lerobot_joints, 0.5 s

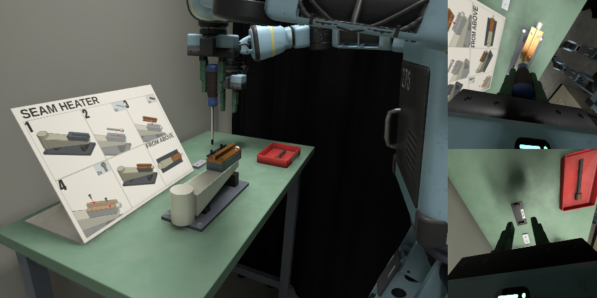R joints 100 37 -105 60 -81 80 -61, 580 -338 1016, 1 1 -100, -99 12 -1, 36. L joints 105 6 -88 68 -84 95 -24, 501 -7 1137, 2 -1 -100, -100 -5 -2, 29. Torso joints 520. Base. Camera 205 681 1239, 34 -88 -33, -93 -36 1
{"right_j1.pos": 100.2, "right_j2.pos": 36.6, "right_j3.pos": -105.1, "right_j4.pos": 60.1, "right_j5.pos": -80.8, "right_j6.pos": 79.8, "right_j7.pos": -61.0, "right_grip.pos": 32, "left_j1.pos": 104.9, "left_j2.pos": 5.7, "left_j3.pos": -87.9, "left_j4.pos": 68.5, "left_j5.pos": -84.2, "left_j6.pos": 94.6, "left_j7.pos": -23.7, "left_grip.pos": 26, "t1.pos": 520.4, "forward.pos": 0.0, "left.pos": 0.0, "turn_left.pos": 0.0}

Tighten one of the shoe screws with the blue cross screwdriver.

{"right_j1.pos": 99.8, "right_j2.pos": 36.4, "right_j3.pos": -105.2, "right_j4.pos": 59.9, "right_j5.pos": -80.7, "right_j6.pos": 79.7, "right_j7.pos": -61.1, "right_grip.pos": 32, "left_j1.pos": 105.9, "left_j2.pos": 0.5, "left_j3.pos": -89.5, "left_j4.pos": 67.0, "left_j5.pos": -82.3, "left_j6.pos": 93.8, "left_j7.pos": 39.1, "left_grip.pos": 0, "t1.pos": 519.9, "forward.pos": -0.1, "left.pos": 0.0, "turn_left.pos": 0.0}
